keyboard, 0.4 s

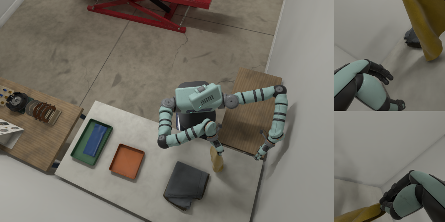R 207 1209 174, 14 94 -32, 37 -35 -86, 0, tips 12 30 103, 17 34 102, 4 34 103. L 487 1381 184, -13 97 -19, 55 23 80, 43, tips 12 -11 104, 18 -67 105, 4 -67 105. Base. Camera 1580, -9 93 36, 99 10 0

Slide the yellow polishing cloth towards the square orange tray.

R> a45 r35 w10 k1 q1 l1 L> a9 r19 w2 k1 j1
